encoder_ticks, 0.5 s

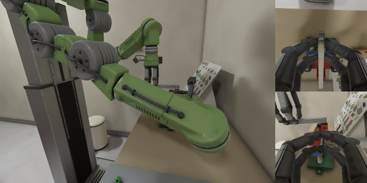R joints 11 32 26 12 131 -140 35, 551 -55 173, -18 98 -8, 98 18 -9, 0, tips 18 -6 144, 18 5 143, -18 11 146, -18 -13 146. L joints -23 -31 92 55 113 155 47, 424 56 191, 0 0 -100, -2 100 0, 5, tips 19 10 146, 18 -11 146, -18 -10 146, -18 11 146. Torso joints 733. Base. Camera 543 -552 345, -30 91 -28, 95 29 -6
2177,2411,2339,2190,3537,461,2449,0,18,-6,144,18,5,143,-18,11,146,-18,-13,146,1791,1691,3096,2671,3337,3817,2585,5,19,10,146,18,-11,146,-18,-10,146,-18,11,146,733,0,0,2048

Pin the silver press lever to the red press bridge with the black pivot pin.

2141,2222,2460,2284,3524,651,2551,0,18,0,141,18,-3,139,-18,-6,138,-18,4,139,1795,1695,3078,2685,3349,3807,2592,0,19,-17,130,18,27,121,-18,25,121,-18,-26,122,737,0,0,2048
